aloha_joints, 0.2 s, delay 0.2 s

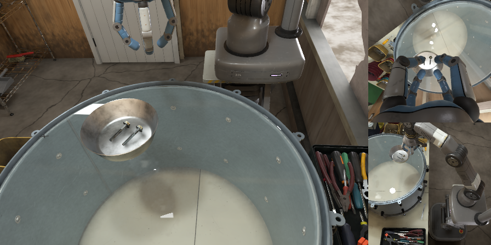R joints 28 32 44 0 99 -44, 417 -209 524, 7 -4 -100, 96 28 5, 29, tips 0 -22 123, 22 0 123, 0 21 123, -21 0 123. Torso joints 330. Camera 822 -83 751, -68 -13 -72, -11 99 -8
[0.485, 0.559, 0.772, -0.004, 1.731, -0.765, 0.23, 0.000, -0.022, 0.123, 0.022, 0.000, 0.123, 0.000, 0.021, 0.123, -0.021, 0.000, 0.123, 0.330]

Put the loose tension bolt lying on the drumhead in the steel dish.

done
